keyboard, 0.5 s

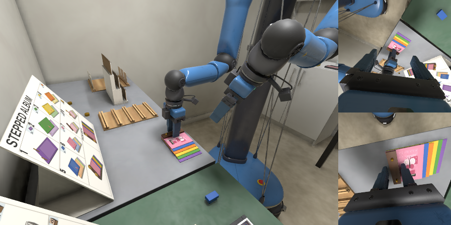R 25 425 575, 0 100 -1, 49 -1 -87, 36. L 169 242 442, -27 91 32, -64 8 -76, 94. Base. Camera 458, 1 50 87, 100 -2 0

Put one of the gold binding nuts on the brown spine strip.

R> a10 r26 w6
